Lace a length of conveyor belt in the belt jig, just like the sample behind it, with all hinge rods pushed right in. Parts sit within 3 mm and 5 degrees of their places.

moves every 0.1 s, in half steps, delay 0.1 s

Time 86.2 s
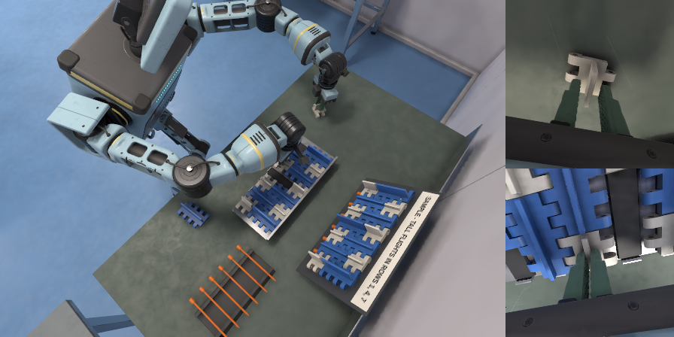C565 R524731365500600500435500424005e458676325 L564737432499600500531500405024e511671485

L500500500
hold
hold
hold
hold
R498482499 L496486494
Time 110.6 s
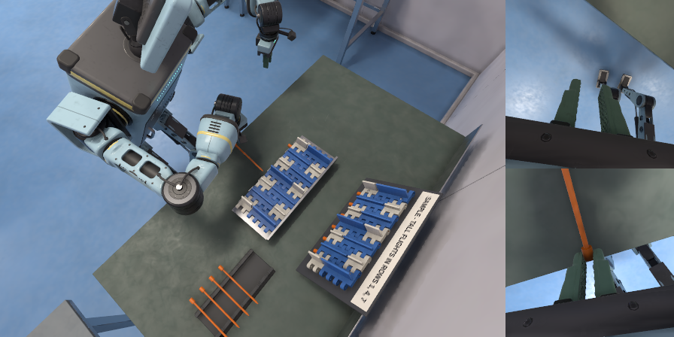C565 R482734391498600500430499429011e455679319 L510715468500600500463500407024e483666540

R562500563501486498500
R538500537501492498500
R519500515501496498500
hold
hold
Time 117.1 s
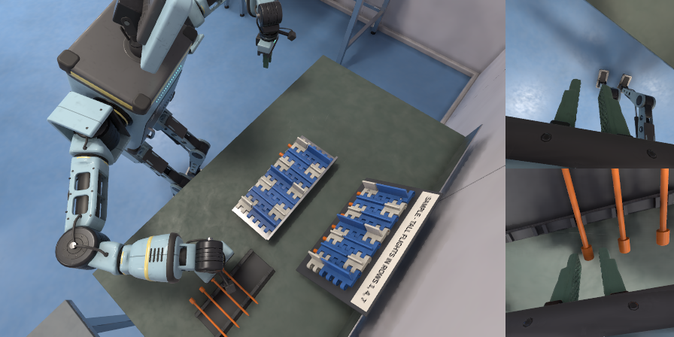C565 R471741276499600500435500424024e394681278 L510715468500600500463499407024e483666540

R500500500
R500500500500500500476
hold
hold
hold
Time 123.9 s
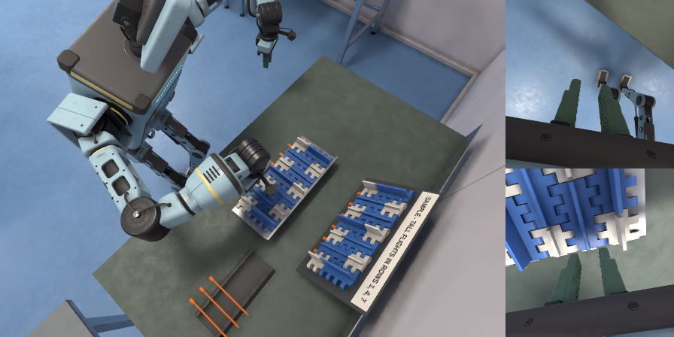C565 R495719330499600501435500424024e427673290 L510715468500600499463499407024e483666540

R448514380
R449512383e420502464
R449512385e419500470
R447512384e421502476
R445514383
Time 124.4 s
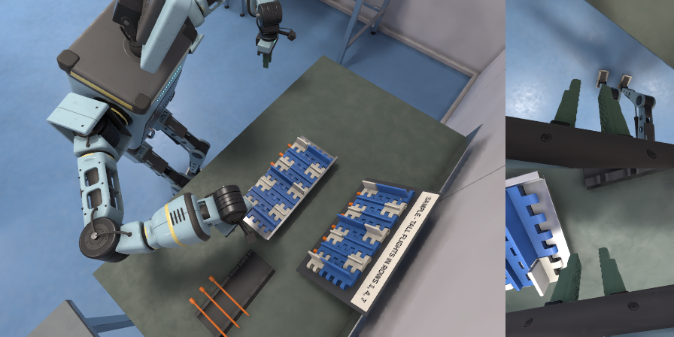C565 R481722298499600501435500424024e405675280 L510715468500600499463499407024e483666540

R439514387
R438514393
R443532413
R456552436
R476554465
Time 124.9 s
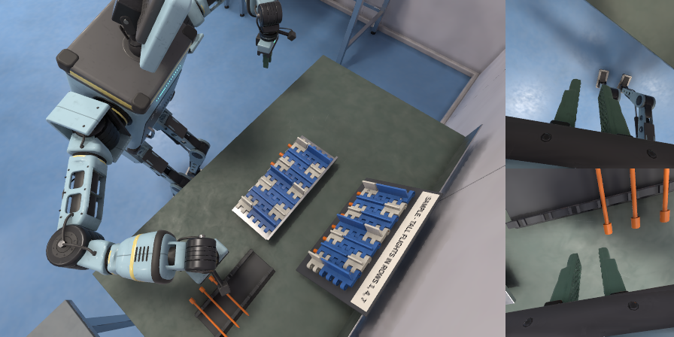C565 R466729271499600501435500424024e389678278 L510715468500600499463499407024e483666540

R490542487
R499524497
R500508500
hold
hold
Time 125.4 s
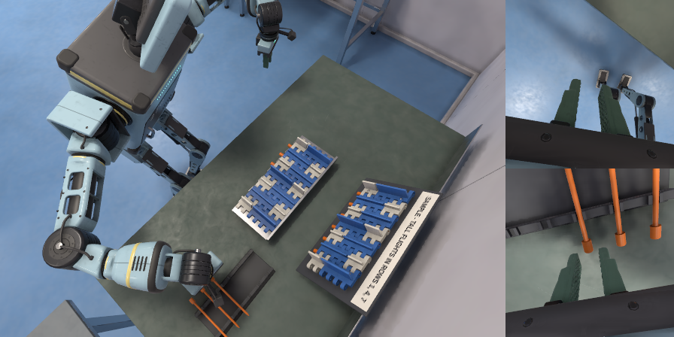C565 R464736268499600500435500424024e388679278 L510715468500600499463499407024e483666540

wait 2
R500504500
R503508499501502498500
R503518499
R502524501
R500518500
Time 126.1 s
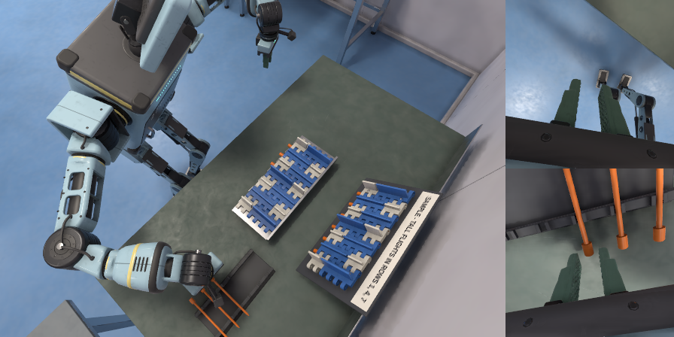C565 R464740268500600501435500424024e388680278 L510715468500600499463499407024e483666540

R500508500
hold
R500500500
R500500500500500500476
hold
hold
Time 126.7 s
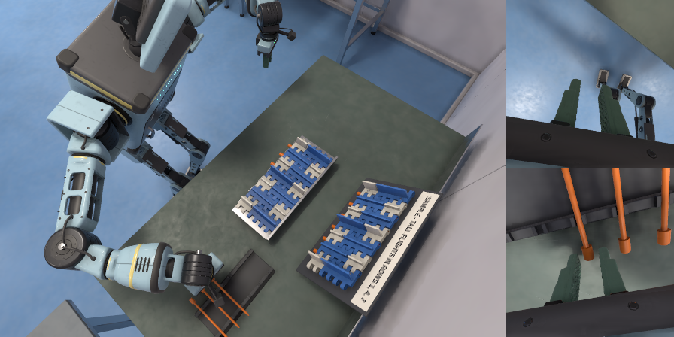C565 R464741268500600501435500424011e388681278 L510715468500600499463499407024e483666540

hold
hold
hold
R500484500
R497472507
R488470536500504500500
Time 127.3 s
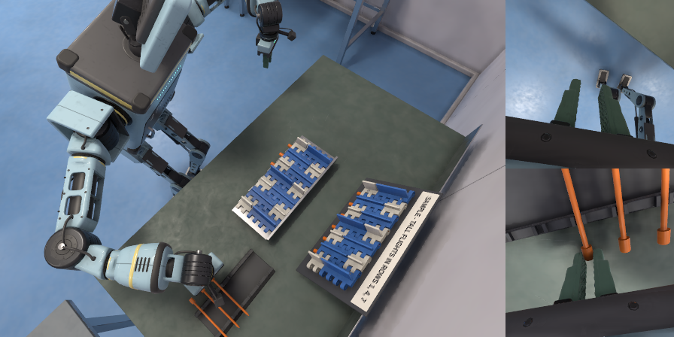C565 R464739268500600501435500424011e387680278 L510715468500600499463499407024e483666540

R480476568500508500500
R472486597500514500500
R465494616500516500500
R464500624502518501500e485492500
R462500628502518501500
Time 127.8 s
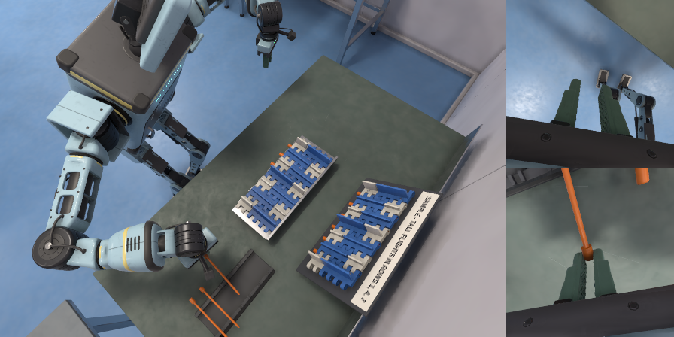C565 R457734291500600500427500432011e381678277 L510715468500600499463499407024e483666540

R463500626502518501500
R465500627502518501500
R473500628502518501500
R483500631502518501500
R498500633502516501500e604502512
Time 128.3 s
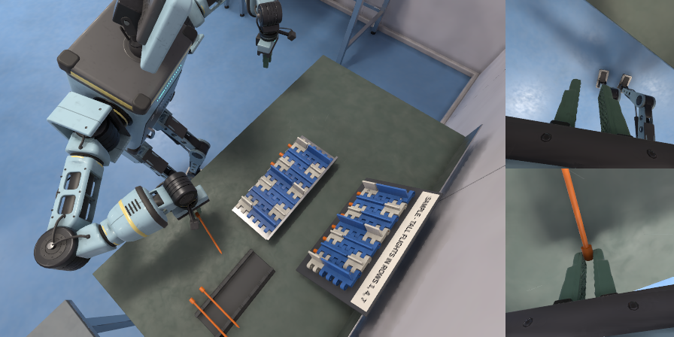C565 R448734325500600500416500445011e389679278 L510715468500600500463499407024e483666540

R513500633502510501500e630502523
R530500628502494501500e646504541
R545502623502480501500e651506559
R562502616500472500500e645504574
R574500610501470498500e628504581
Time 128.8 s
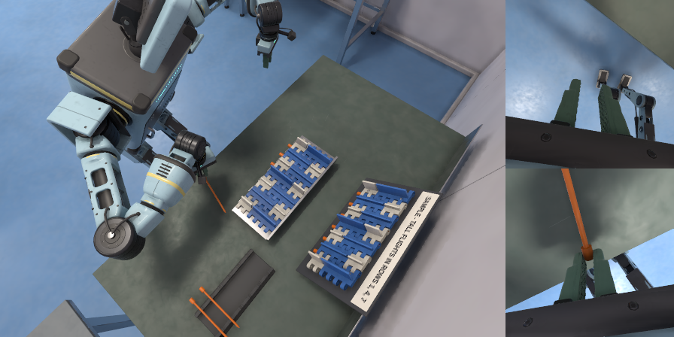C565 R455734359499600501419499442011e427680290 L510715468500600500463500407024e483666540

R581500598503470499500e606502582
R579502584503474499500
R559500559501482498500
R538500537501488498500
R519500515
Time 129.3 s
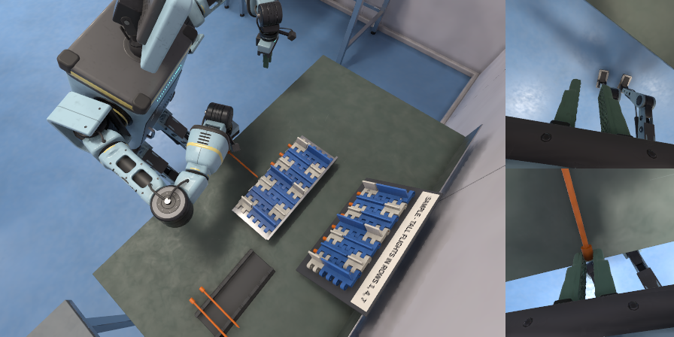C565 R473734381499600501433500426011e448681308 L510715468500600500463499407024e483666540

R507500503500498500500
hold
hold
R505500494
R511500490
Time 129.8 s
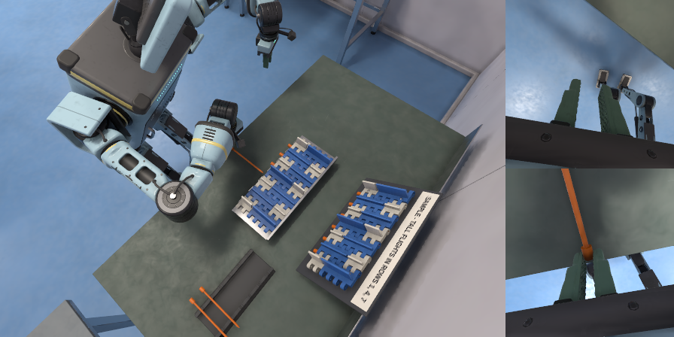C565 R475734382499600501435500424011e448681309 L510715468500600499463499407024e483666540

R515500485
R519500482
R528500477
R535500470
R542500464
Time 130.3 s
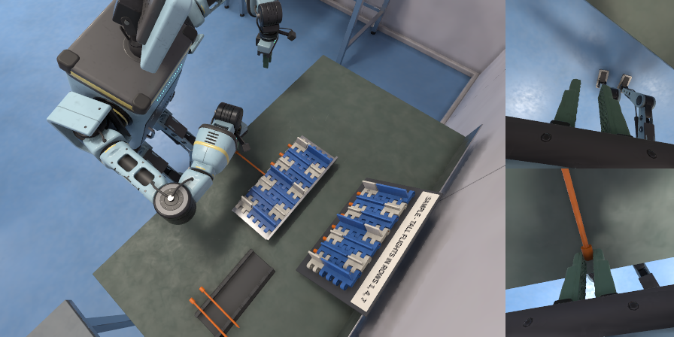C565 R480734377499600501435500424011e446681307 L510715468500600499463499407024e483666540

R549500459
R554500452
R557500451
R556500453
R553500456
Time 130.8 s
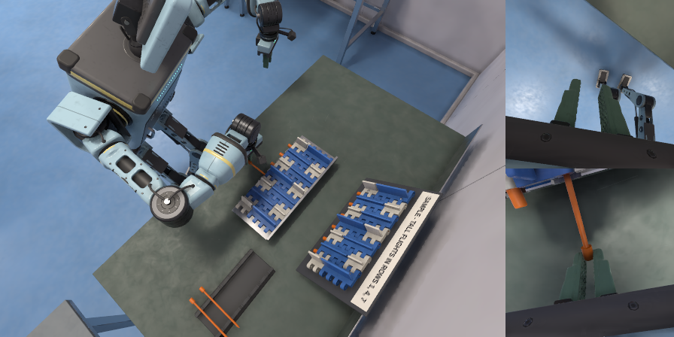C565 R495735365499600501435500424011e445681305 L510715468500600499463499407024e483666540

R544500461
R536500468
R525500478
R516498489
R507498494
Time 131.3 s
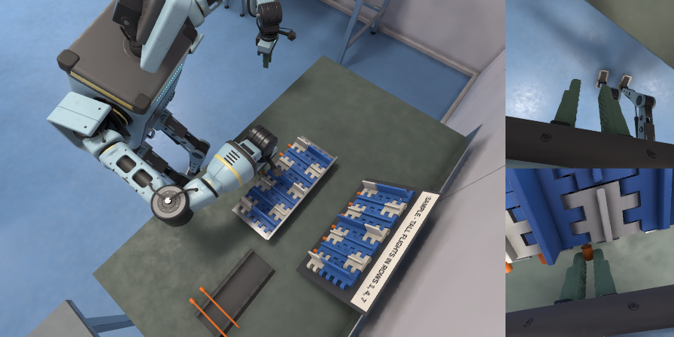C565 R504735356499600501435500424011e446680306 L510715468500600499463499407024e483666540

R503500497500500500514
R501502498500500500506
hold
R500500500
hold
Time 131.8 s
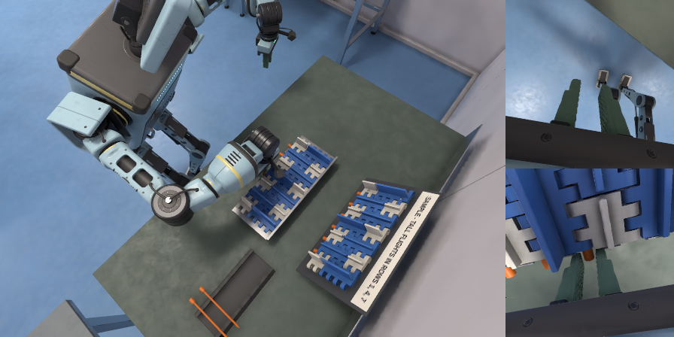C565 R505735356499600501435500424017e446681306 L510715468500600499463499407024e483666540

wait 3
R495484502
R487468501
R463460479e469474466
R436466452500500500507
R419480426
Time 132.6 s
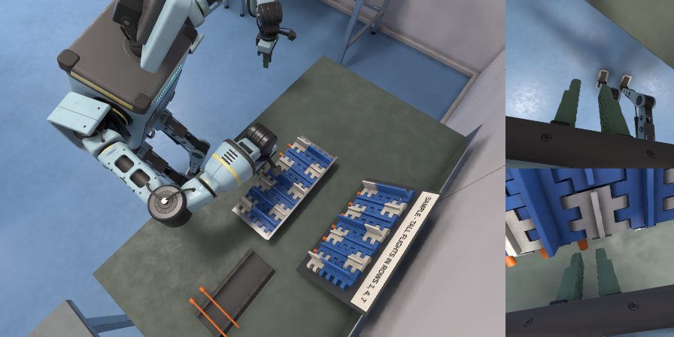C565 R500728353500600501435500424017e440676300 L510715468500600499463499407024e483666540

R413498411
R413506400
R418510395
R425512388e385502448
R434510383e388496461
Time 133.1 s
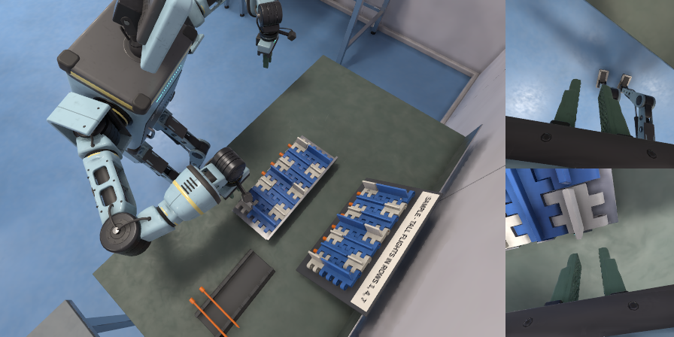C565 R477728328500600501435501424024e411677282 L510715468500600499463499407024e483666540

R444508381
R455510377
R463512372
R468508372
R470510372
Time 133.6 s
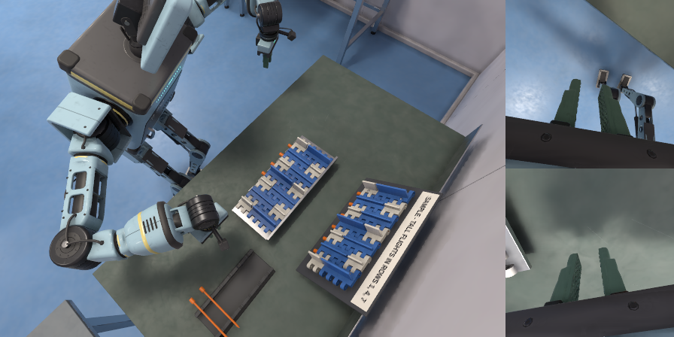C565 R465730294499600501435501424024e388678278 L510715468500600499463499407024e483666540

R471512373
R474512381e476498500
R476514397e489496500
R483518425
R491520457
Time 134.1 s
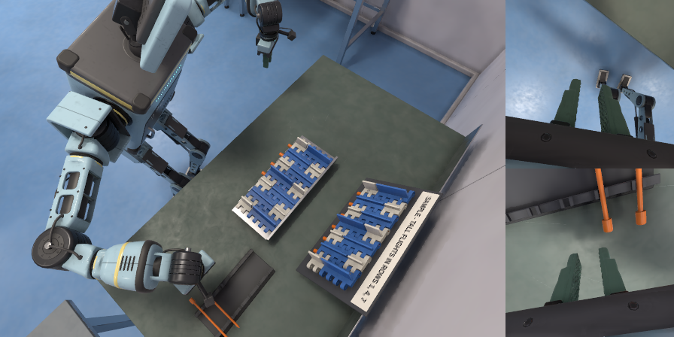C565 R457734263499600501435500424024e382678277 L510715468500600499463499407024e483666540

R498512484
hold
hold
hold
hold
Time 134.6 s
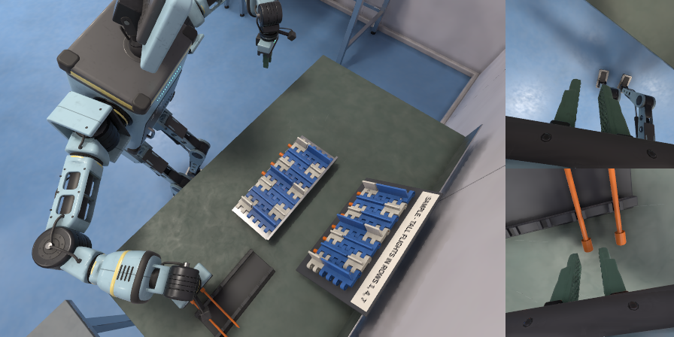C565 R457736260499600501435500424024e382679277 L510715468500600499463499407024e483666540

hold
R501504498498498499500
R503508497
R503518499500500500500
R502524501
R500520500
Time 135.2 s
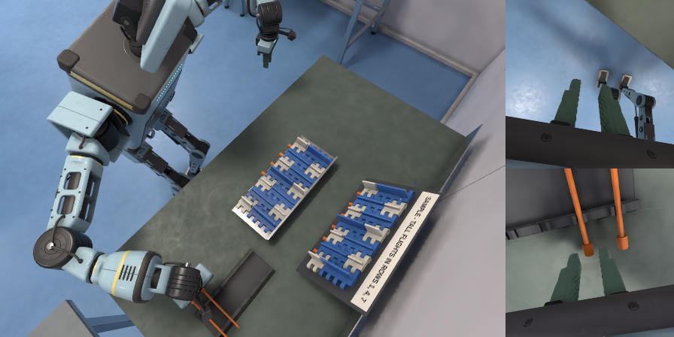C565 R457740260499600500435500424024e382680277 L510715468500600499463499407024e483666540

hold
R500502500
R500500500500500500476
hold
hold
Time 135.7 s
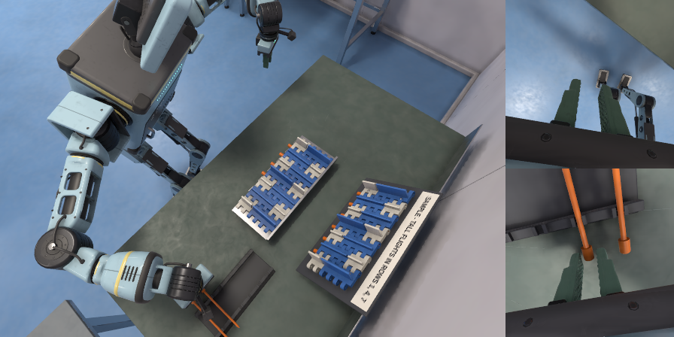C565 R457741260499600500435500424011e383680277 L510715468500600499463499407024e483666540

hold
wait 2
R499486502
R499474508
R496470533500502500500
R493476565500504500500
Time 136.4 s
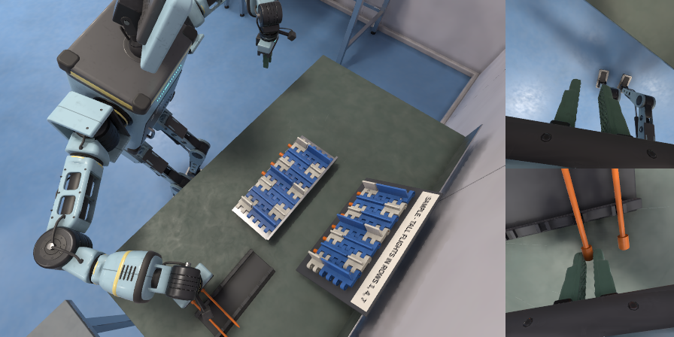C565 R457737261499600500435500424011e381679277 L510715468500600499463499407024e483666540

R490486596500506500500
R487494617502508501500
R487498626502508501500
R487500626502508501500
R487502628502508501500e513498499
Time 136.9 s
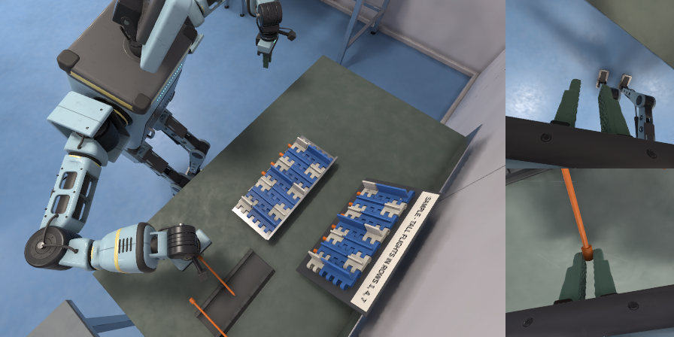C565 R454734289500600500430500428011e378679278 L510715468500600499463499407024e483666540

R487500626502508501500e525494498
R488500629502508501500
R487500628502508501500
R487498626500506500500
R489500627500506500500
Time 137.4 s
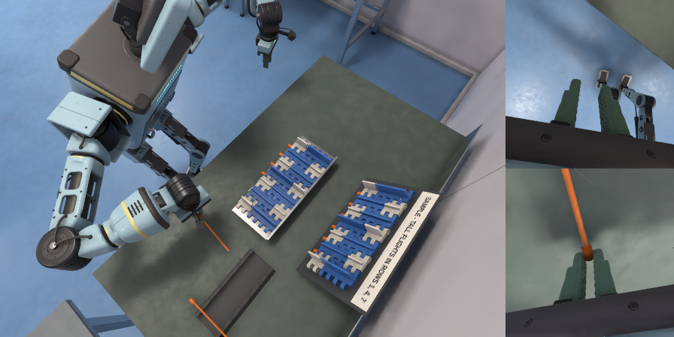C565 R450734324499600500425500434011e390679278 L510715468500600500463499407024e483666540

R491500627502508501500e604504518
R496500627502508501500e620500530
R521500619502498501500e634500547
R548502609502486501500e635504561
R571502595502478501500
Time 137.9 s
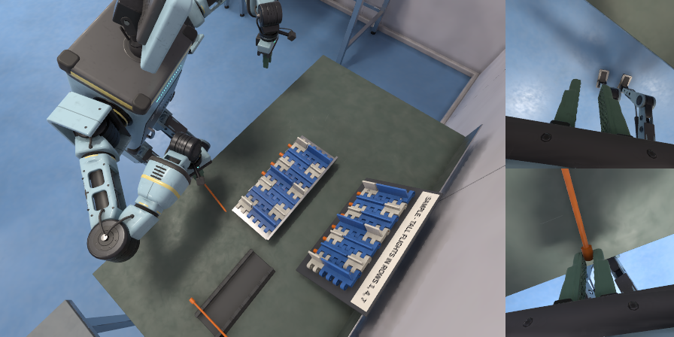C565 R451734356499600500424499435011e423680288 L510715468500600500463500407024e483666540

R578502576500476500500
R562502552501482498500
R541500531501488498500
R518500514
hold
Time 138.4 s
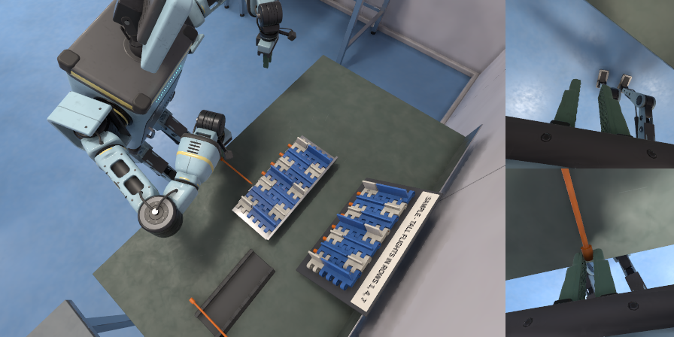C565 R466734372498600500435499424011e440681300 L510715468500600500463499407024e483666540

hold
R501500498
hold
R507500494
R511500490
R515500485
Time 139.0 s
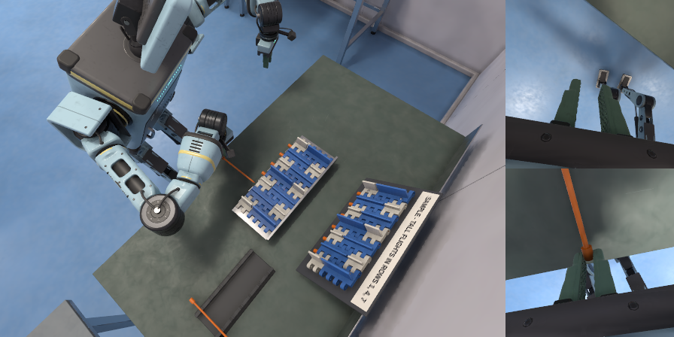C565 R467734371499600500435499424011e439681299 L510715468500600499463499407024e483666540

R521500483
R528500477
R535500470
R543500462
R547500458500502500500
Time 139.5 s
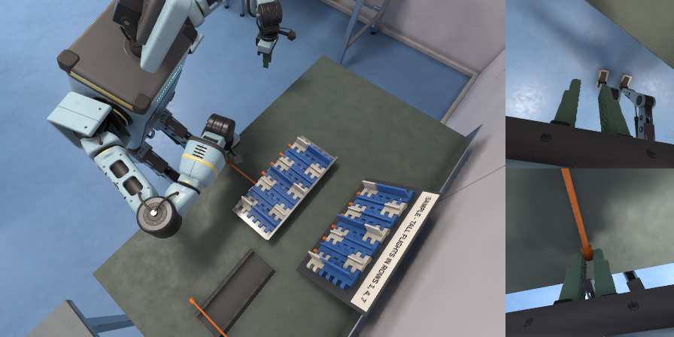C565 R475734365498600500435499424011e437681298 L510715468500600499463499407024e483666540

R554500454e495492496
R556500453e497490497
R556500453
R550500457
R546500461
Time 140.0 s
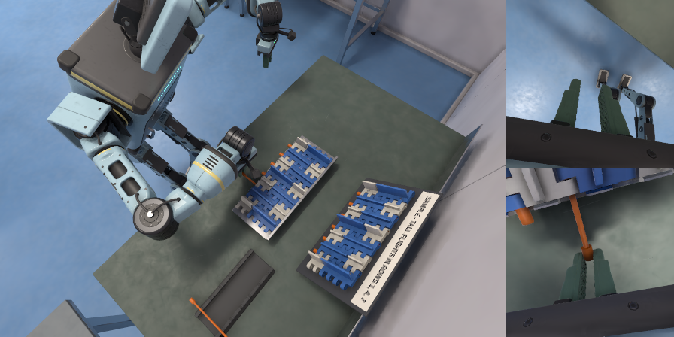C565 R489735353498600500435499424011e437680297 L510715468500600499463499407024e483666540

R538500469
R524500480
R514500489
R507500494
R503500497500500500515
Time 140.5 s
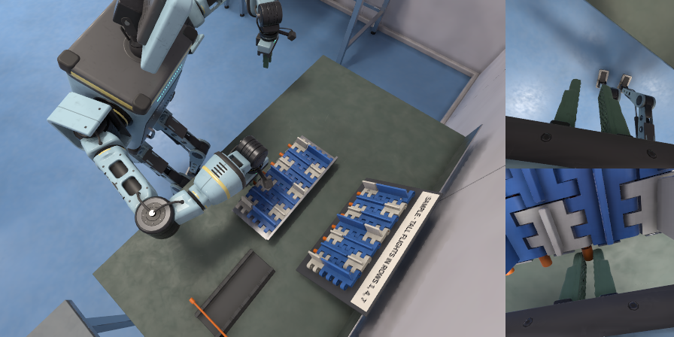C565 R497735347499600500435499424011e438680298 L510715468500600499463499407024e483666540

R503500499500500500506
hold
hold
hold
hold
R495484502
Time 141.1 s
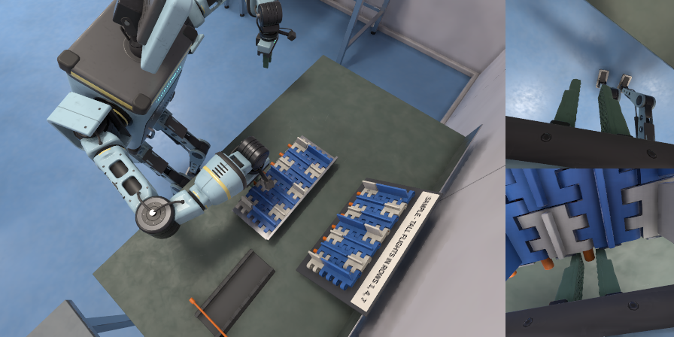C565 R497735346499600500435499424017e438680298 L510715468500600499463499407024e483666540

R485470500
R467464476
R446470449500500500507
R432484421
R424498405
